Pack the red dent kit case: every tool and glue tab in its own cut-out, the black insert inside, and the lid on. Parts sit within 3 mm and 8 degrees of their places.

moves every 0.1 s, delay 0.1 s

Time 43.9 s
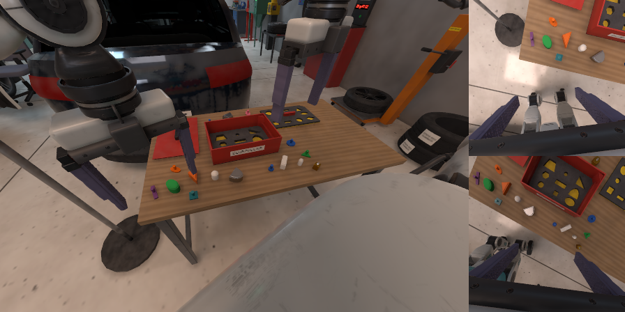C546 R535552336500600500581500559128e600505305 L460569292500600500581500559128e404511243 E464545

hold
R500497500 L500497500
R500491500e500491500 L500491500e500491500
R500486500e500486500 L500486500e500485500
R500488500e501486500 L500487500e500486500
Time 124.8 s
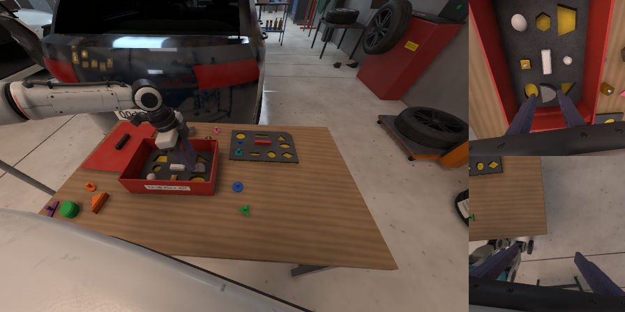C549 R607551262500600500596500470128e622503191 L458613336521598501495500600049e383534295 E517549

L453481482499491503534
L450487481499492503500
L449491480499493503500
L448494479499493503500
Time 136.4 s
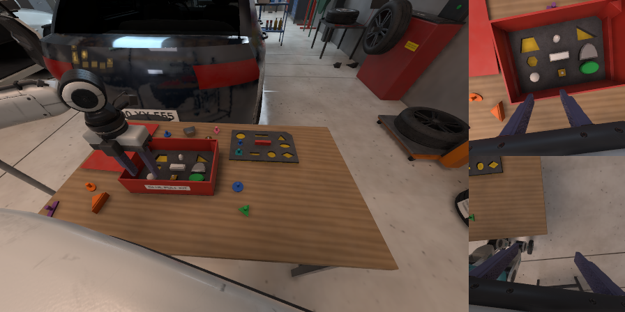C549 R607551262500600500596500470128e622503191 L425604317501600500600499493060e366536270 E517549

L451502488e491509457
L450505488499501501500e493511458
L450508488e496509461
L452511489500501501500e498507463
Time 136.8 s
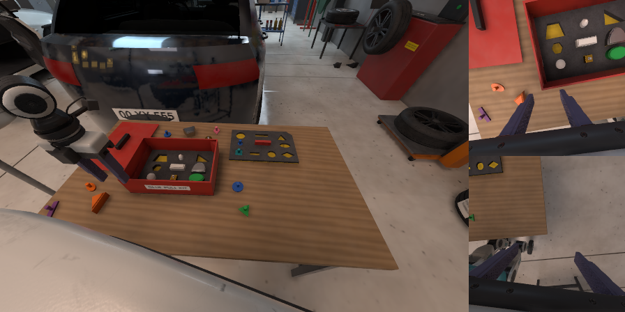C549 R607551262500600500596500470128e622503191 L403605311501600500600499491060e361540249 E517549

L455518490500502501500
L462523491
L476523494500501501500
L491520498
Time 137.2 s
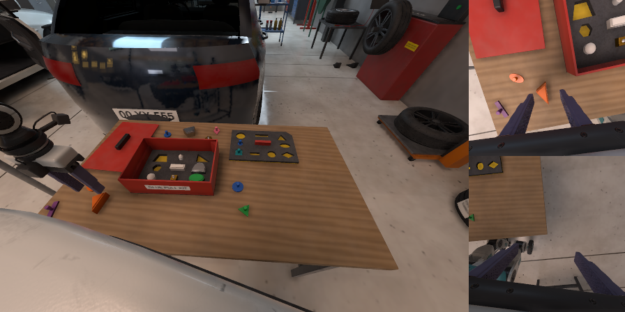C549 R607551262500600500596500470128e622503191 L384613307501600500599499488060e360542236 E517549

L498514500
L500507501
L500503500
hold
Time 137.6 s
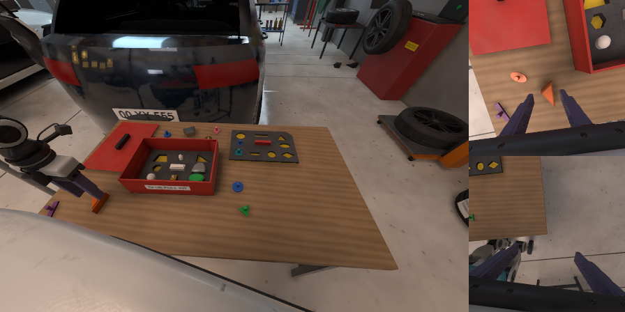C549 R607551262500600500596500470128e622503191 L381619306500600500599500488060e360541235 E517549

hold
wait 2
L500509500500501500500
L501518501e500502504
L500520501e500503505
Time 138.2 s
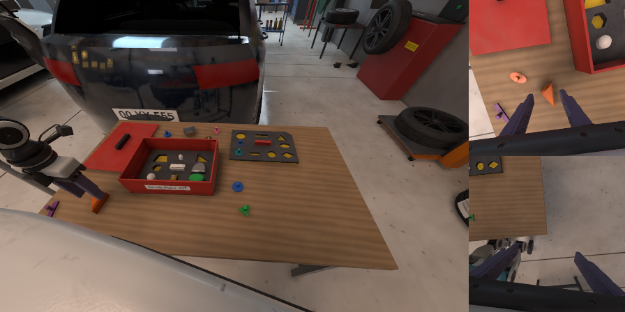C549 R607551262500600500596500470128e622503191 L381621306500600500599500487060e360541235 E517549

L500516500
L500509499
hold
L500500500
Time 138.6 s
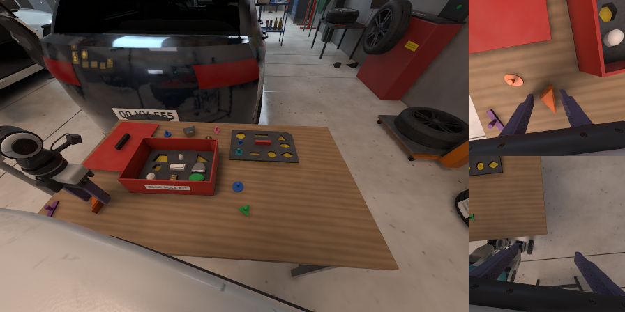C549 R607551262500600500596500470128e622503191 L381627306500600500599500487060e360541237 E517549

L500500500500500500460
L500500500500500500460
L500500500500500500460
hold
L500500500500500500460
L500500500500500500490
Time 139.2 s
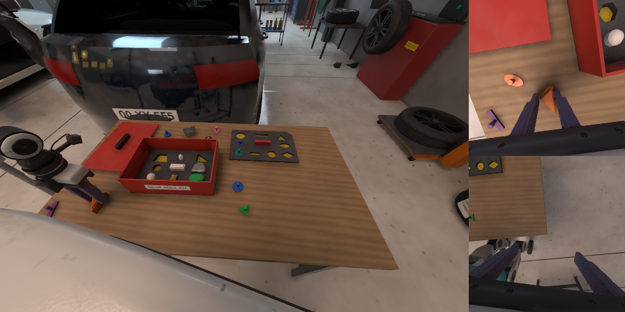C549 R607551262500600500596500470128e622503191 L381627306500600500599500487032e360541237 E517549

L500500500500500500490
L500500500500500500490
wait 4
L501486501500497500500
L504471502500494500500
L512461506500490500500
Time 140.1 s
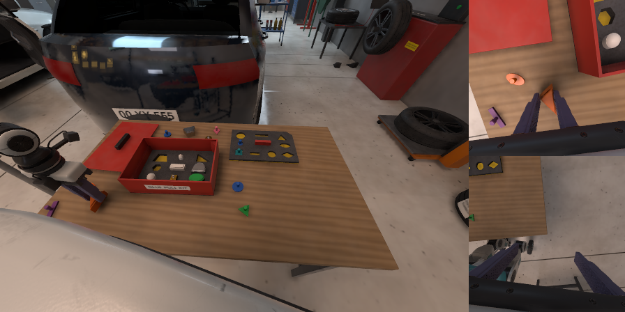C549 R607551262500600500596500470128e622503191 L382623307500600500600500490031e360541236 E517549

L520459511499487500500e499501514
L529463516499486500500e500499528
L535468520500486500500e501496535
L540475522500487500500e503493541
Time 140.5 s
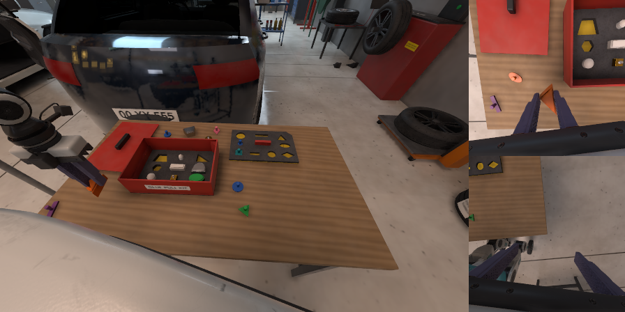C549 R607551262500600500596500470128e622503191 L394605313500600500599500512031e360541246 E517549

L543482522500487499500
L544487524500487499500
L545491525500488500500
L546495524500489500500
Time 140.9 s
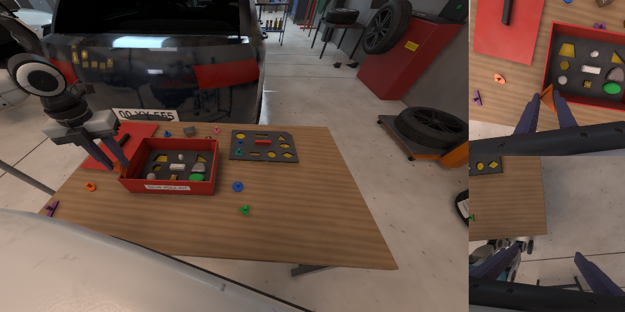C549 R607551262500600500596500470128e622503191 L411599322500600500596501529031e363537262 E517549

L546499524501489499500
L545502525501488499500
L545505525501488499500e528489541
L545508525501488499500
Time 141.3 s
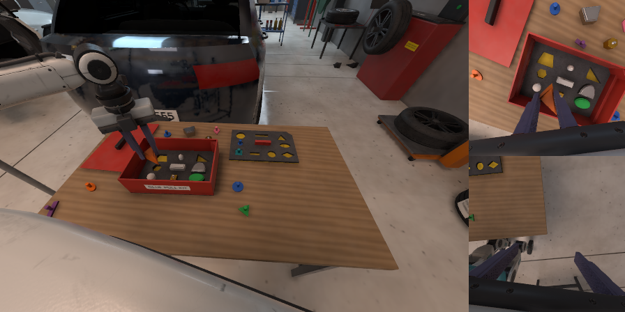C549 R607551262500600500596500470128e622503191 L431599333499600499589501545031e373533282 E517549

L544511524501488500500
L543517523500487500500
L541522522501486499500
L536528520501485499500
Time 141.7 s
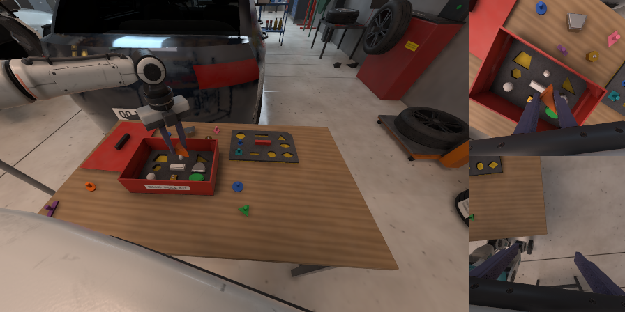C549 R607550262500600500596500470128e622503191 L450605343499600499578501562031e388530299 E517549

L529531517501485500500
L518528511501488500500
L508522505501491499500
L501514502501494499500
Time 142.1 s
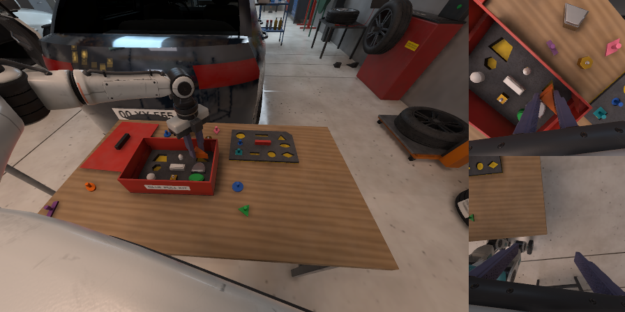C549 R607551262500600500596500470128e622503191 L461617349499600499565501576031e401535308 E517549

L500508501
hold
hold
hold
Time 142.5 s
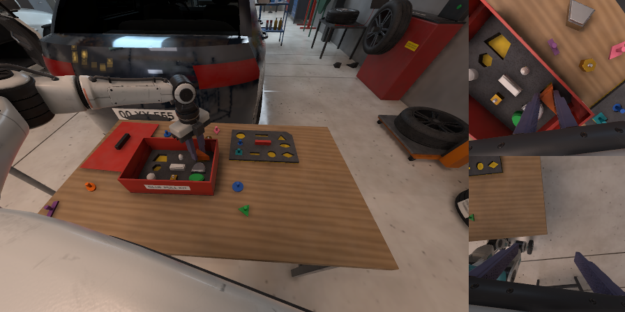C549 R607550262500600500596500470128e622503191 L462620350500600500562500579031e401537309 E517549

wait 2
L500502500
L499504500
L499506500
L500506500
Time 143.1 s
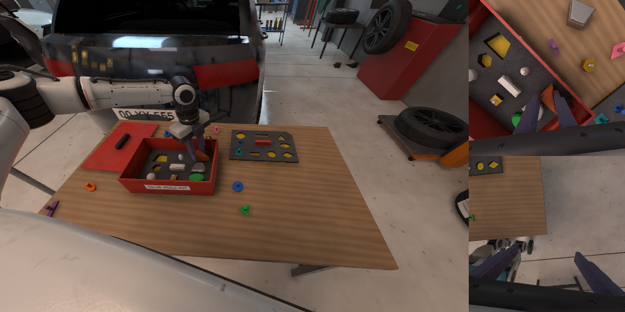C549 R607550262500600500596500470128e622503191 L462621350500600500562500579031e401537309 E517549

L500505500e503498502
L500504500
L500503500
hold
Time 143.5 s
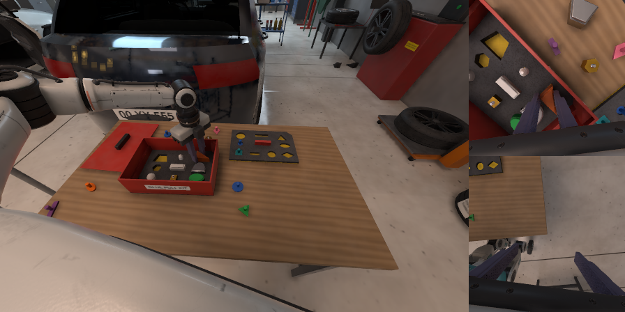C549 R607551262500600500596500470128e622503191 L461624350500600500562500579031e402537309 E517549

hold
hold
L500503500
L500507500500500500515
L500506500500500500506
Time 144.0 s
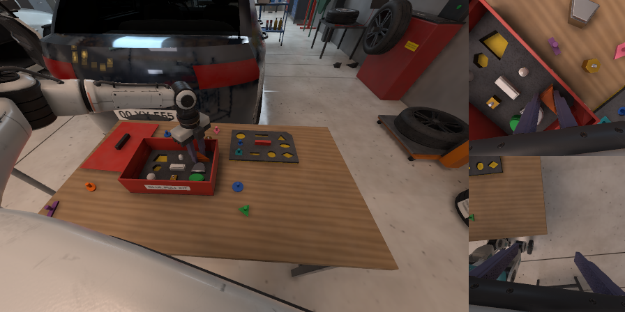C549 R607551262500600500596500470128e622503191 L461625350500600500562500579031e402538309 E517549

hold
hold
hold
hold
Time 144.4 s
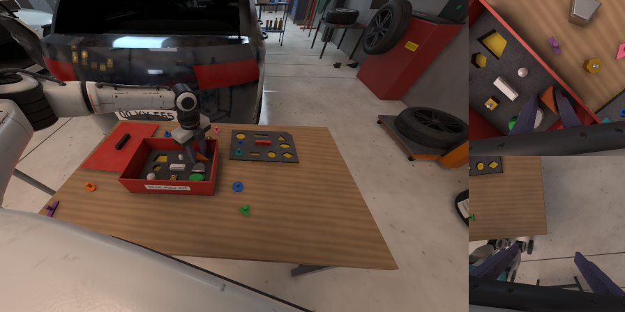C549 R607551262500600500596500470128e622503191 L461626350500600500562500579037e402538309 E517549

hold
hold
L500485500
L498470499
L485465494500505500500
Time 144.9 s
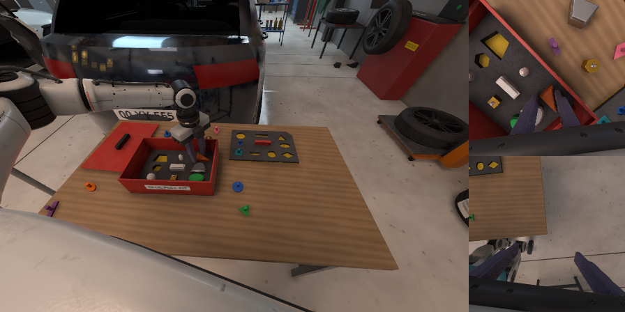C549 R607551262500600500596500470128e622503191 L461619350500600500562500579037e401536308 E517549

L470469487500511500500
L459477482500511500500
L454484480500509500509
L452489479499508500500
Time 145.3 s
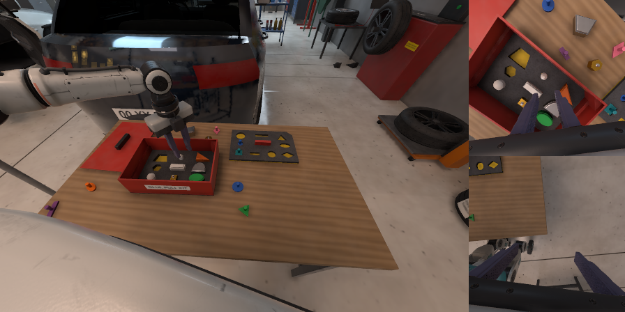C549 R607551262500600500596500470128e622503191 L447609344500600501572499570037e390533301 E517549

L451492478499507501500
L451494478499506501500
L451495478499506500500
L451496478499506500500
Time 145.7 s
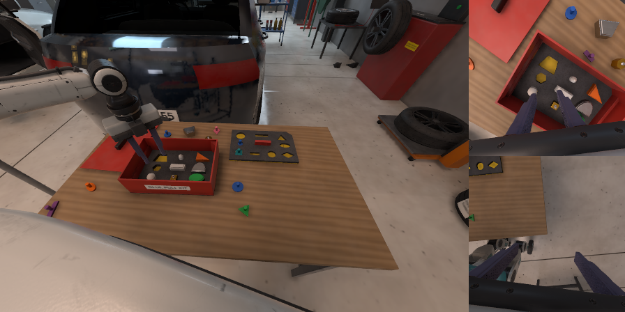C549 R607551262500600500596500470128e622503191 L426606334500600501579499562046e374534284 E517549

L451497479499505501500
L450499479499505501500
L450500478500505501500
L451501478500505501500e490510456
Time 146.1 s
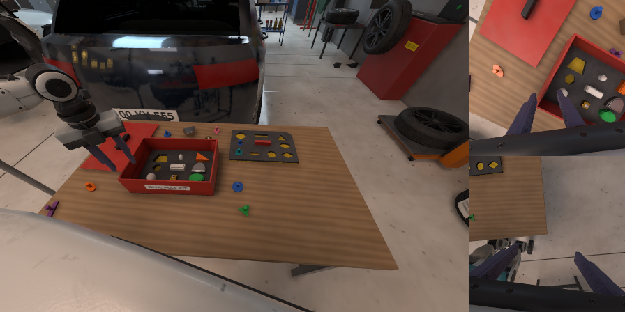C549 R607551262500600500596500470128e622503191 L401605324500600501584500554046e362537259 E517549

L451501479499506500500e493511459
L451502479499506500500e496509462
L451504478500506501500e498505463
L451505478500506501500e500506466
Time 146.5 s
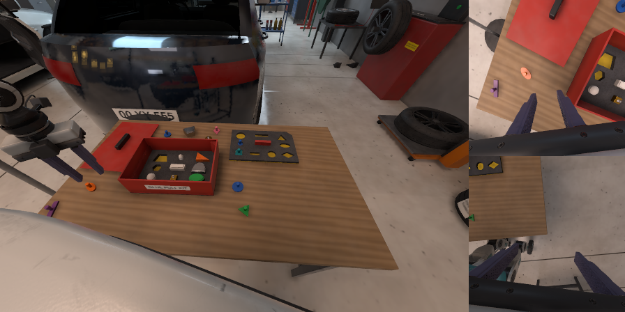C549 R607551262500600500596500470128e622503191 L382606315501600500588499547046e360541245 E517549

L451506479499506501500e501504471
L451509479499506501500e502503477
L452511479500507501500e503504478
L455515481500509500500
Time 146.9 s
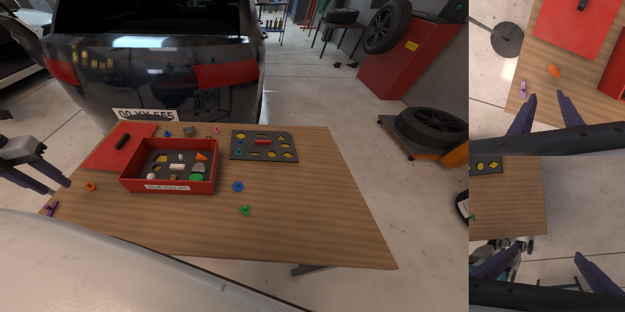C549 R607550262500600500596500470128e622503191 L361609306500600500592500539046e361543232 E517549

L460521482500510501500
L474522489500508501500
L489520496500505501500
L497514499500503501500
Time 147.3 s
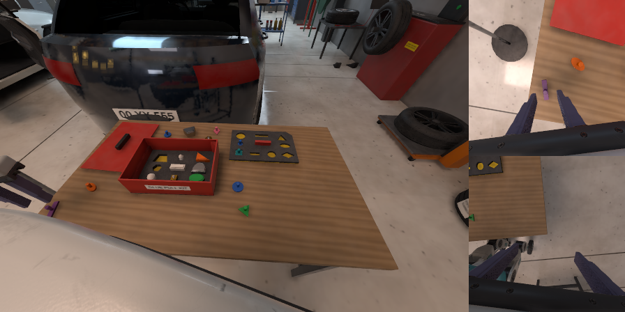C549 R607551262500600500596500470128e622504191 L346618300501600500596499527046e362544226 E517549

L499507499
L499503500
hold
hold
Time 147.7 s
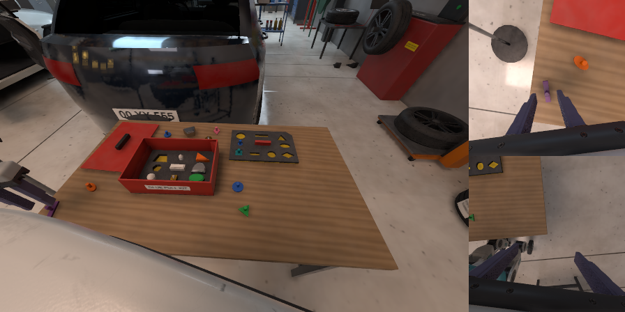C549 R607551262500600500596500470128e622503191 L346621299500600500597500525046e362544227 E517549

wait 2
L500508499
L500516499e500505502
L500518500
L501514500
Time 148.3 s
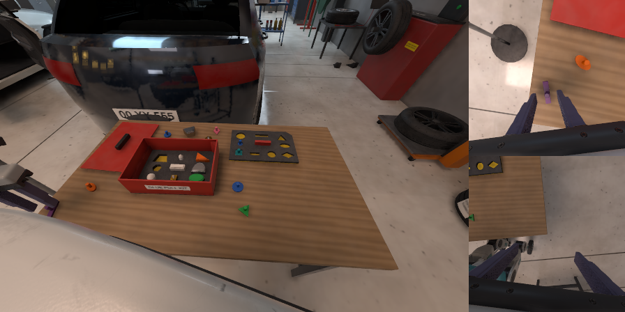C549 R607551262500600500596500470128e622503191 L346624299500600500597500525046e362544227 E517549

L501508499
hold
hold
L500500500500500500460
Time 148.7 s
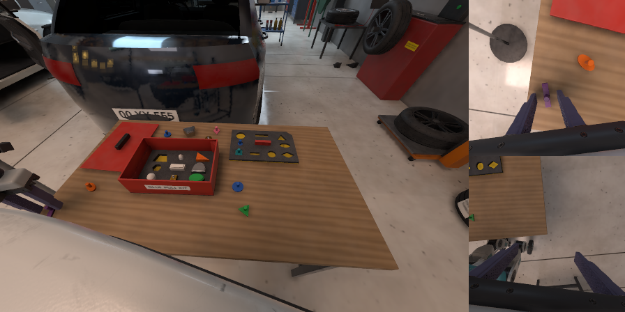C549 R607551262500600500596500470128e622503191 L346628299500600500597500525046e362545227 E517549

L500500500500500500460
L500500500500500500460
hold
L500500500500500500464
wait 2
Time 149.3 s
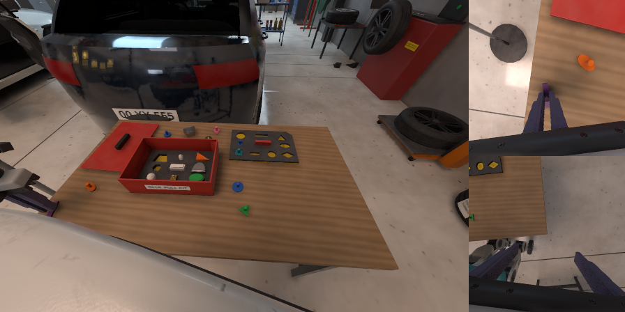C549 R607551262500600500596500470128e622503191 L346628299500600500597500525011e362545227 E517549

hold
L501489501500505500500
L504477504500509500500
L513471512500513500500
L522470520500517500500
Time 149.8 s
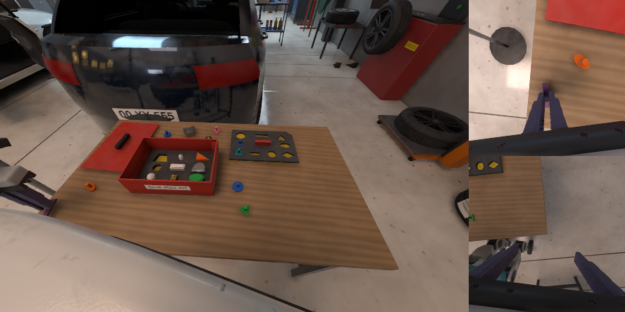C549 R607551262500600500596500470128e622503191 L347623300500600500598500518011e362544227 E517549

L529473527499517500500e497498522
L534477531499516500500e497498529
L537481533500515500500e498495532
L538484534500514499500e500496536
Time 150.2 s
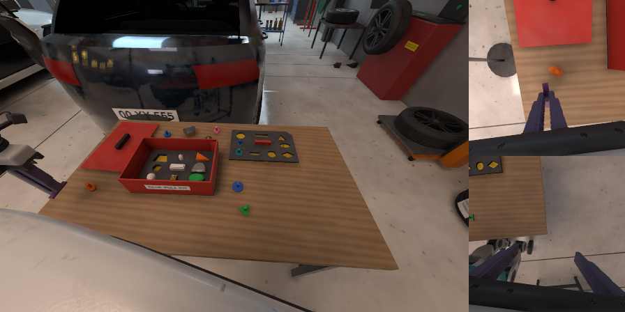C549 R607550262500600500596500470128e622503191 L359611311499600500600501493011e360542236 E517549

L538486535500513499500
L538489535500512500500
L539491535501511500500
L539492535501511500500
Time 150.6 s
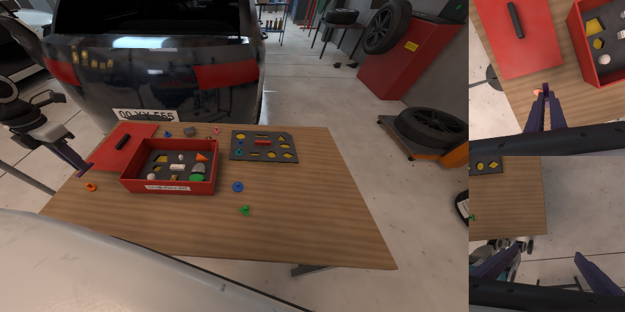C549 R607551262500600500596500470128e622503191 L376605326499600499596500473011e361540253 E517549

L540494536500511499500
L540495536500511499500
L539496536501511500500
L539497536501512500500
